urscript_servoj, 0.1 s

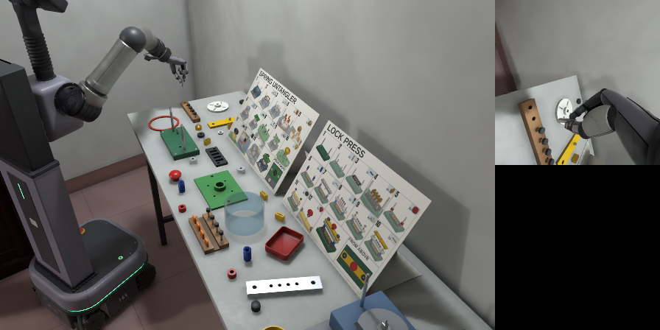R joints 139 20 37 95 92 67 -112, 563 -152 139, -10 -35 -93, 97 -26 0, 0, tips 12 30 105, 14 46 106, 6 37 58, -8 35 51. Torso joints 631. Base. Camera -677 -1423 887, 66 49 -57, 59 -81 -2
servoj([2.4278, 0.3570, 0.6506, 1.6543, 1.6058, 1.1617, -1.9502])
rq_move(255)
set_thumb([0.012, 0.030, 0.105])
set_index([0.014, 0.046, 0.106])
set_middle([0.006, 0.037, 0.058])
set_ring([-0.008, 0.035, 0.051])
set_torso([0.631])
set_base([0.000, 0.000, 0.0000])

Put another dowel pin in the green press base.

servoj([2.4919, 0.3896, 0.6680, 1.6514, 1.6502, 1.2090, -2.0259])
set_thumb([0.014, 0.035, 0.103])
set_index([0.014, 0.040, 0.104])
set_base([0.000, 0.000, 0.0003])
